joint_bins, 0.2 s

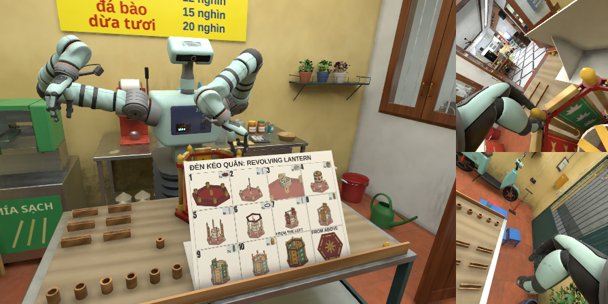R joints 145 117 -107 119 -139 122 -164, 355 -458 338, 0 0 -100, 81 -58 0, 20, tips 12 17 104, 13 62 105, 6 36 62. L joints 138 25 -119 88 148 -107 171, 472 53 213, 2 6 -100, -39 -92 -6, 5, tips 13 -27 104, 13 -52 106, 5 -37 56. Torso joints 299. Base. Camera 1237 -321 510, -87 38 -33, 39 92 3

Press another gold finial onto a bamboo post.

128 128 128 128 128 128 128 64 128 128 128 128 128 128 128 128 128 128 128 128 128 128 128 128 25 128 131 128 128 125 128 128 128 128 128 128 128 128
